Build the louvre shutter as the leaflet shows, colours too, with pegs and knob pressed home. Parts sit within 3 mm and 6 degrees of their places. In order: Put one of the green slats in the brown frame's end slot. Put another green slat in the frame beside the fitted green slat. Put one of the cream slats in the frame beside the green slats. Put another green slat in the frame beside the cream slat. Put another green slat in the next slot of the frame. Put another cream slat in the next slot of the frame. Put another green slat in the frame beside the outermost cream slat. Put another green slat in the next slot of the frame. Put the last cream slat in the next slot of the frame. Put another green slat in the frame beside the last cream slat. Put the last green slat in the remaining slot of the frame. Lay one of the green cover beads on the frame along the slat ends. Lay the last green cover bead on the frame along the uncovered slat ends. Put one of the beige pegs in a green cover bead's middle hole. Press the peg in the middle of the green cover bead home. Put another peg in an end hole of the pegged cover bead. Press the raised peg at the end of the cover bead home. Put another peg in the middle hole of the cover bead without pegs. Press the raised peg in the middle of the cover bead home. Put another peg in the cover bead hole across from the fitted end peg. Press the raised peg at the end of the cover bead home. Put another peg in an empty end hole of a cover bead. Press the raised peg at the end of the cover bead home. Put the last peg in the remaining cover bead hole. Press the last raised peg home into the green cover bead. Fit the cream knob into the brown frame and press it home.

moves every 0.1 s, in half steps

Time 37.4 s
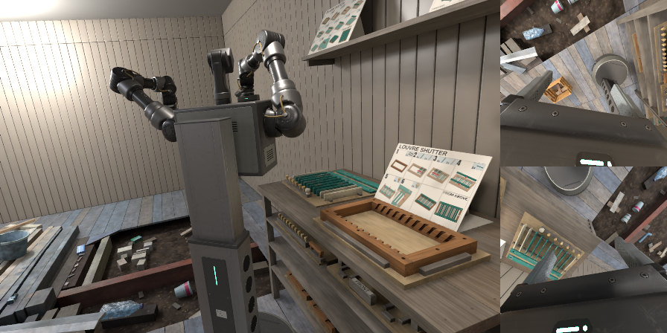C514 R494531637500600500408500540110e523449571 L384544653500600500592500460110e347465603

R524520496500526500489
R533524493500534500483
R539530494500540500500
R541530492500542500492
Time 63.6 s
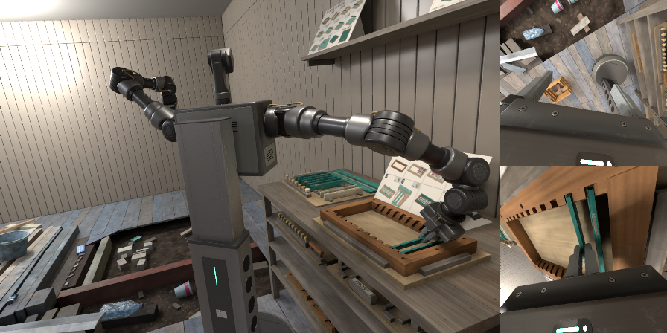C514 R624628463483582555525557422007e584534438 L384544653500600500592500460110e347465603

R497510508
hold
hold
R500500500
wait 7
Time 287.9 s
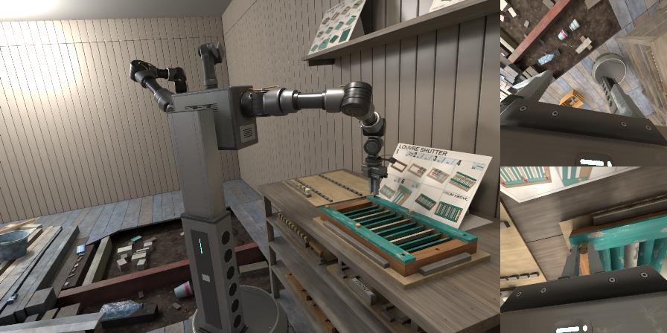C514 R622619549500600500530500405022e590512512 L388527720500600500584500446110e343448677

hold
R500498500
R500488500
R500478500
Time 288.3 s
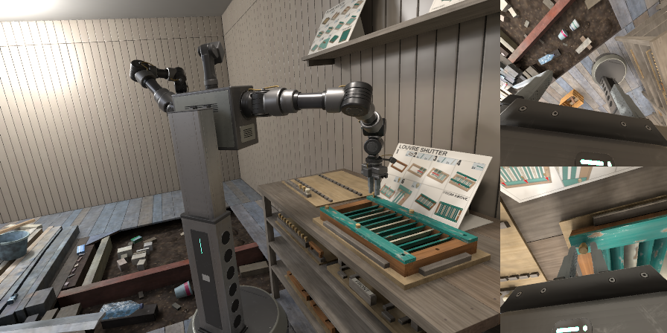C514 R622618549500600500530500405026e590512512 L388527720500600500584500446110e343448677

R500476502
R500480500
hold
R500496500
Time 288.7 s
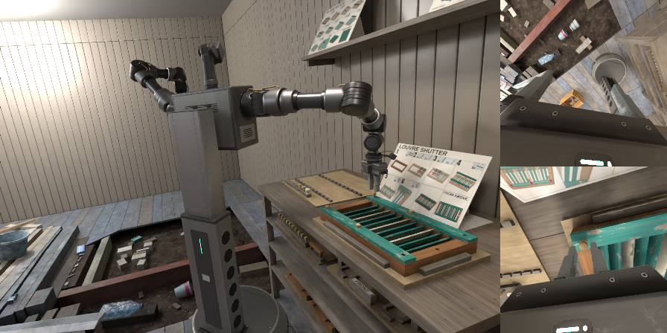C514 R622615549500600500530500405026e589512510 L388527720500600500584500446110e343448677

hold
R500500500500500500474
R500500500
hold
hold
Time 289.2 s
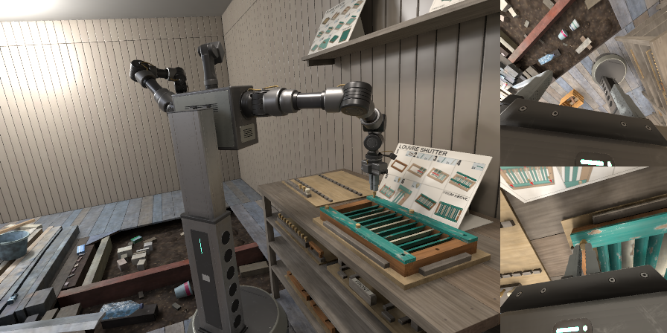C514 R622614549500600500530500405009e589512510 L388527720500600500584500446110e343448677

hold
hold
R500506500
R500516500
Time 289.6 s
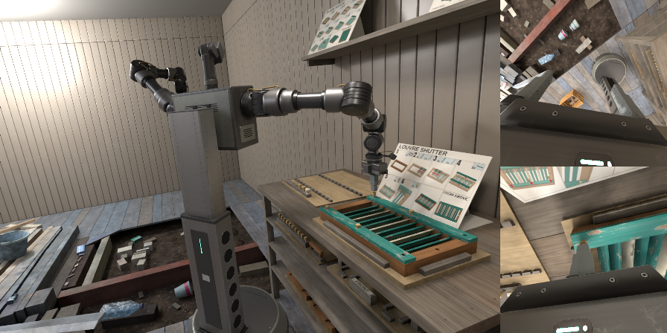C514 R622615549500600500530500405000e589512510 L388527720500600500584500446110e343448677

R500526500
R500530498
R500530500
R500530500
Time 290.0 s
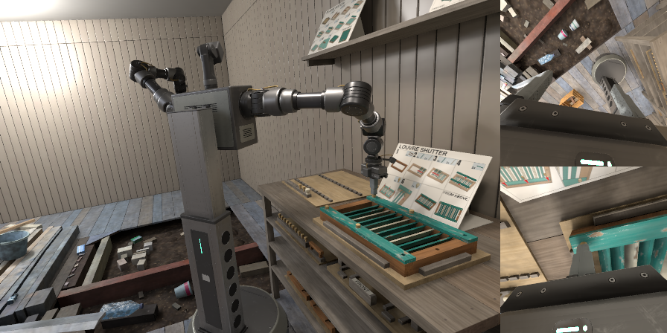C514 R622619549501600500530500404000e590512512 L387527720500600500584500446110e343448677

R500526500
hold
hold
hold
hold
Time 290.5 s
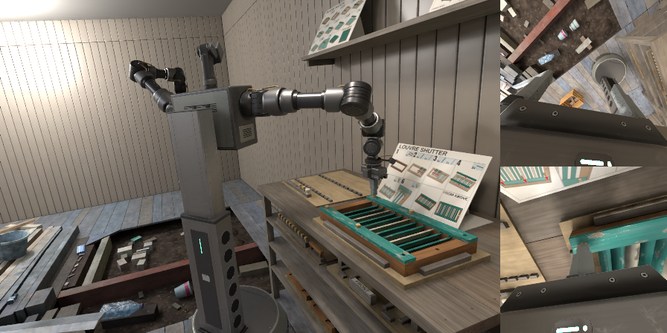C514 R622620549501600500530499404000e591512513 L387527720500600500584500446110e343448677

R500498500
R500478502500500502510
R493466511500500502506
R481466524500500502512
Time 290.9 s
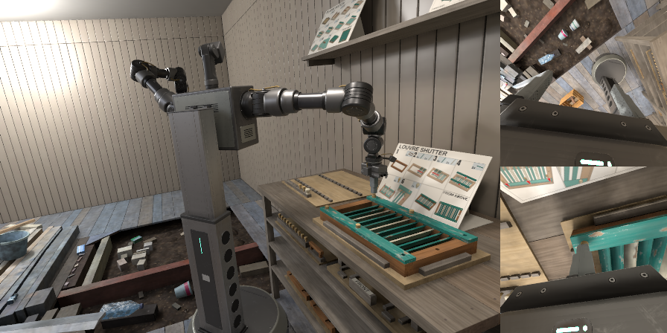C514 R622617550500600500530500405000e590512511 L388526720500600500584500446110e343448677

R463480551
R448492573500500500522
R437502592
R434506596500500500516
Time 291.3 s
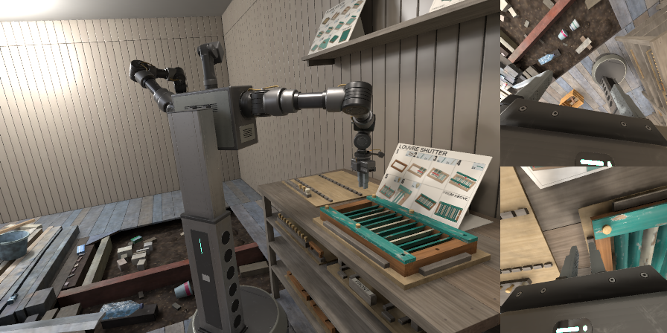C514 R614614560500600500530500404020e592512516 L387527720500600500584500446110e343448677

R437506592
R441502583502500500503e532500563
R456500560
R472498537
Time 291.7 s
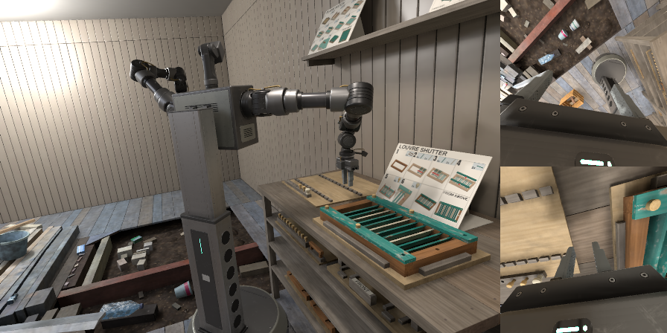C514 R601615578500600500530500404032e598512527 L388527720500600500584500446110e343447678

R486502517
hold
hold
hold
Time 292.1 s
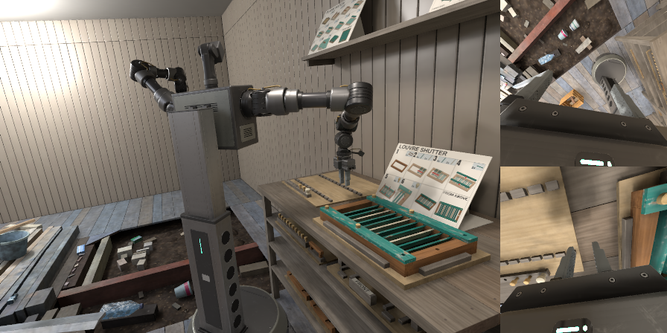C514 R600615581500600500530500404032e599513529 L388527720500600500584500446110e343447678

hold
B499500502
B498500508
B495500516
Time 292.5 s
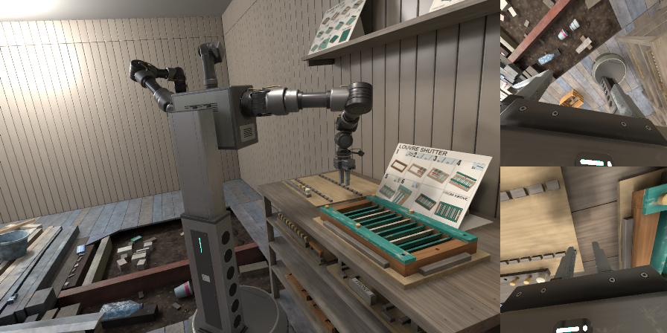C514 R599615581500600500530500405032e599513530 L387527720500600500584500446110e342447676

B493500525
R498498500 L496500498 B490500533
L494500497 B487499542
R498498502 B485499549
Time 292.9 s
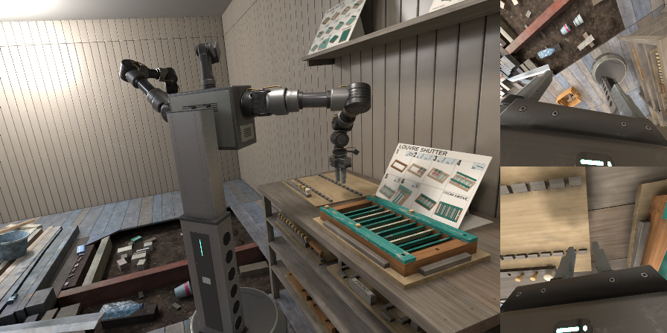C514 R598615590500600500537500407032e601513541 L375527712500600500588500453110e332447663

B483499555
B481499562
R500500500 B479499567
L498498496 B478498572
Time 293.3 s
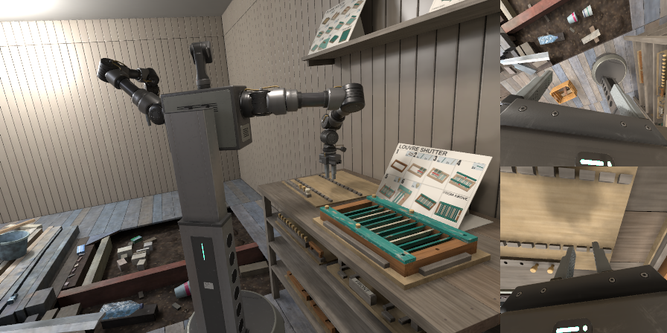C514 R589615612500600500555500416032e602513562 L347527688500600500596500471110e315447635

B477498577
R498500500500498500500 B476498581
B475498582
R500500500 L500500498 B474498583
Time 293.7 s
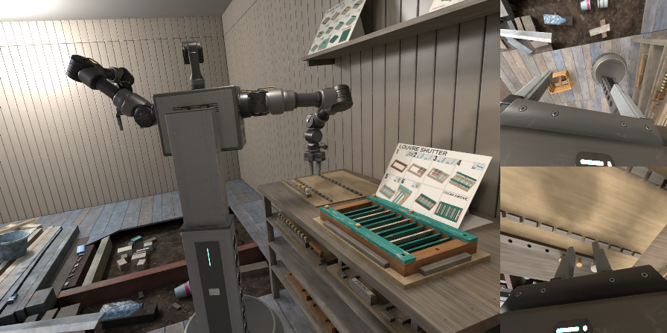C514 R574615636500600500573500432032e598513591 L320527653500600500600500494110e302448593

B474498585
B474498586
B475498584
B474498583
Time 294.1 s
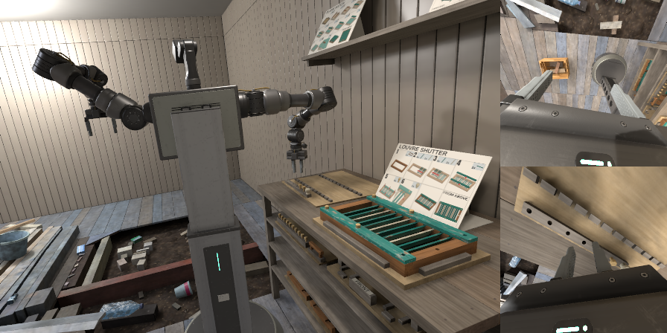C514 R555615654500600500586500449032e587513619 L304527615500600500599500515110e300448547

B476498578
B477498576
B479498571
B480498564
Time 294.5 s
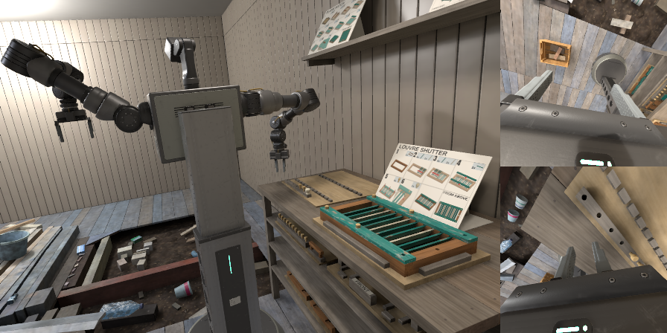C514 R529615669500600500596500473032e571513640 L296527568500600500592500540110e307448507

R502500500 B482499558
L502500504 B484499553
B486499546
B488499539
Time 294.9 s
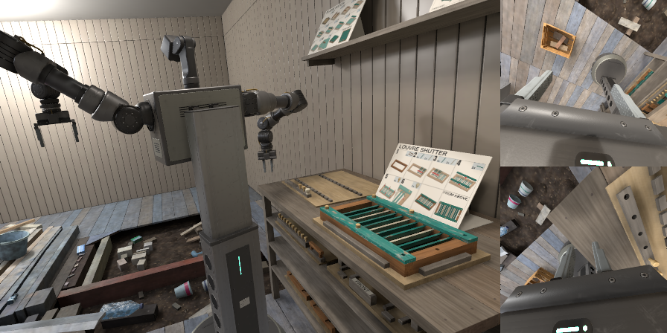C514 R511615675500600500599500488032e558513653 L297527539500600500584500554110e317448480

R502500500 B491499530
B494499522
R502502500 L500500504 B497499514
R502502500500502500500 B499499505
